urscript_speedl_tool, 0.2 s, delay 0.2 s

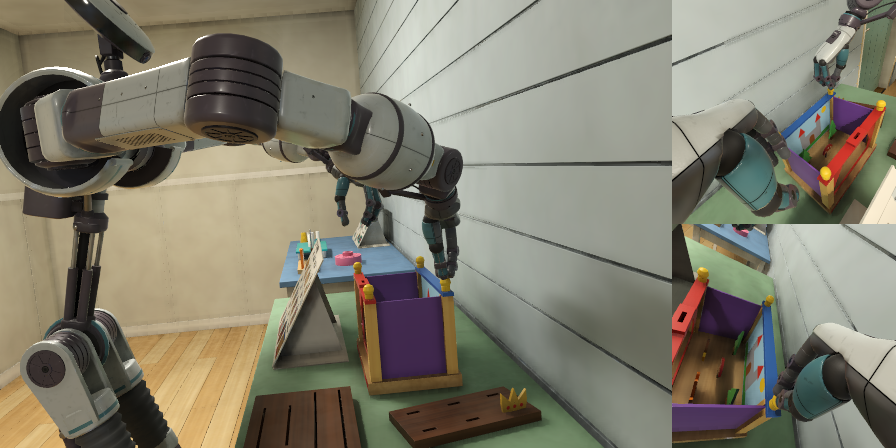R 205 240 1110, 1 100 0, 38 -1 92, 0, tips 20 53 152, 30 64 155, 6 62 152. L 41 150 1443, -12 96 -27, -91 0 41, 38, tips 21 -29 153, 30 -87 154, 6 -87 155. Base. Camera 1252, -1 11 99, 100 9 0

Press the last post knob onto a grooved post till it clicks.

speedl(in_tool([0.003, -0.002, -0.006, 0.01, 0.02, 0.00]), a=5) # right
rq_move(255) # right
set_thumb([-0.003, -0.051, 0.020]) # right
set_index([0.006, 0.034, 0.015]) # right
set_middle([-0.002, 0.028, 0.005]) # right
speedl(in_tool([0.000, 0.000, 0.000, 0.00, 0.00, 0.00]), a=5) # left
rq_move(174) # left
set_thumb([0.000, 0.000, 0.000]) # left
set_index([0.000, 0.000, 0.000]) # left
set_middle([0.000, 0.000, 0.000]) # left
set_base([0.000, 0.000, 0.00])
